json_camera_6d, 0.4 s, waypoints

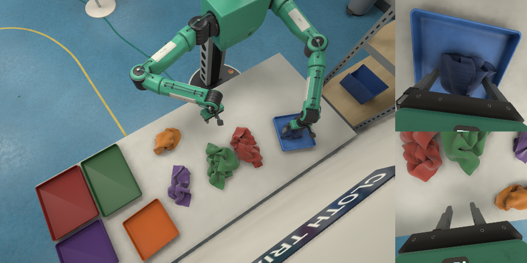R 74 -68 1140, 2 35 94, -85 50 -17, 44. L 577 -8 1281, 2 35 94, -99 16 -4, 108. Base. Camera 2015, -1 -35 -94
{"right": {"position": [0.074, -0.068, 1.140], "rotation": [0.525, 0.794, -0.307, -0.851, 0.497, -0.171], "gripper": 0.044}, "left": {"position": [0.577, -0.008, 1.281], "rotation": [0.163, 0.923, -0.347, -0.986, 0.158, -0.042], "gripper": 0.108}, "base": [0.000, 0.000, 0.000]}

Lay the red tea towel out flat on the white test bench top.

{"right": {"position": [0.074, -0.068, 1.140], "rotation": [0.525, 0.794, -0.306, -0.851, 0.497, -0.171], "gripper": 0.044}, "left": {"position": [0.574, -0.024, 1.236], "rotation": [0.163, 0.923, -0.347, -0.986, 0.158, -0.043], "gripper": 0.105}, "base": [0.000, 0.000, 0.000]}
